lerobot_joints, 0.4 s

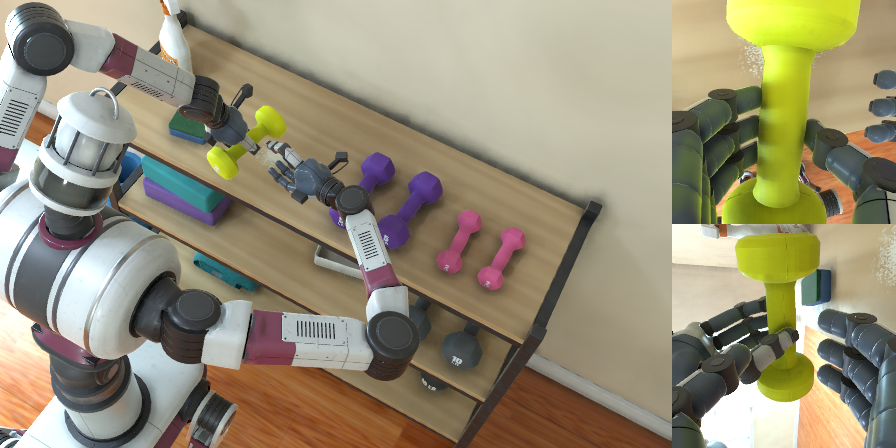R joints 85 66 99 110 -26 -32 92, 574 -127 511, 26 94 -21, 11 -25 -96, 48, tips 0 -34 145, 23 32 146, 0 32 146, -23 32 146. L joints 157 -6 38 103 -48 -26 148, 577 -41 495, 39 -18 -90, -25 -96 8, 24, tips 0 20 144, 23 -22 147, 0 -21 147, -23 -19 147. Torso joints 155. Camera -324 -659 1877, 50 21 -84, 48 -87 7
{"right_j1.pos": 84.8, "right_j2.pos": 66.0, "right_j3.pos": 98.6, "right_j4.pos": 110.0, "right_j5.pos": -25.6, "right_j6.pos": -31.6, "right_j7.pos": 91.9, "right_grip.pos": 38, "right_thumb_x.pos": 0.0, "right_thumb_y.pos": -33.7, "right_thumb_z.pos": 144.9, "right_index_x.pos": 23.0, "right_index_y.pos": 31.9, "right_index_z.pos": 146.4, "right_middle_x.pos": 0.0, "right_middle_y.pos": 31.9, "right_middle_z.pos": 146.4, "right_ring_x.pos": -23.0, "right_ring_y.pos": 31.9, "right_ring_z.pos": 146.4, "left_j1.pos": 157.4, "left_j2.pos": -6.1, "left_j3.pos": 37.5, "left_j4.pos": 103.5, "left_j5.pos": -47.6, "left_j6.pos": -26.1, "left_j7.pos": 147.5, "left_grip.pos": 19, "left_thumb_x.pos": 0.0, "left_thumb_y.pos": 19.9, "left_thumb_z.pos": 144.2, "left_index_x.pos": 23.0, "left_index_y.pos": -22.1, "left_index_z.pos": 147.0, "left_middle_x.pos": 0.0, "left_middle_y.pos": -21.4, "left_middle_z.pos": 147.0, "left_ring_x.pos": -23.0, "left_ring_y.pos": -18.8, "left_ring_z.pos": 146.6, "t1.pos": 154.9}

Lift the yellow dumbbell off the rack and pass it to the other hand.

{"right_j1.pos": 84.7, "right_j2.pos": 66.2, "right_j3.pos": 98.4, "right_j4.pos": 110.2, "right_j5.pos": -25.7, "right_j6.pos": -31.3, "right_j7.pos": 91.8, "right_grip.pos": 39, "right_thumb_x.pos": 0.0, "right_thumb_y.pos": -34.2, "right_thumb_z.pos": 145.1, "right_index_x.pos": 23.0, "right_index_y.pos": 33.0, "right_index_z.pos": 146.4, "right_middle_x.pos": 0.0, "right_middle_y.pos": 33.0, "right_middle_z.pos": 146.4, "right_ring_x.pos": -23.0, "right_ring_y.pos": 33.0, "right_ring_z.pos": 146.4, "left_j1.pos": 157.7, "left_j2.pos": -5.9, "left_j3.pos": 37.7, "left_j4.pos": 103.7, "left_j5.pos": -47.4, "left_j6.pos": -26.4, "left_j7.pos": 147.5, "left_grip.pos": 7, "left_thumb_x.pos": 0.0, "left_thumb_y.pos": -8.7, "left_thumb_z.pos": 129.6, "left_index_x.pos": 23.0, "left_index_y.pos": -3.5, "left_index_z.pos": 140.9, "left_middle_x.pos": 0.0, "left_middle_y.pos": -2.8, "left_middle_z.pos": 140.1, "left_ring_x.pos": -23.0, "left_ring_y.pos": -2.6, "left_ring_z.pos": 140.7, "t1.pos": 155.5}
